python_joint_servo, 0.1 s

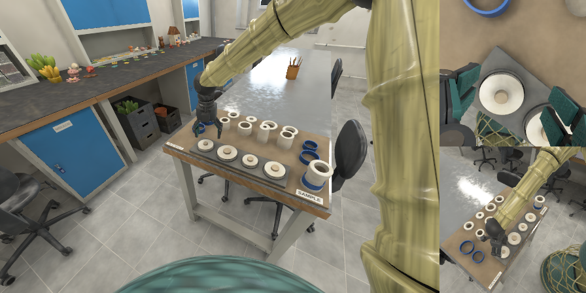R joints 137 3 37 97 -34 -52 54, 726 65 951, 1 0 -100, -7 -100 0, 90. Torso joints 546. Base. Camera 134 2 1401, 74 1 -67, 2 -100 0
arm.servo_j([2.387, 0.045, 0.639, 1.691, -0.592, -0.904, 0.936])
arm.gripper.move(0.090)
torso.move(0.546)
base.move(0.000, 0.000, 0.000)

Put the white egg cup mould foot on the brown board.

arm.servo_j([2.416, 0.014, 0.621, 1.717, -0.548, -0.876, 1.083])
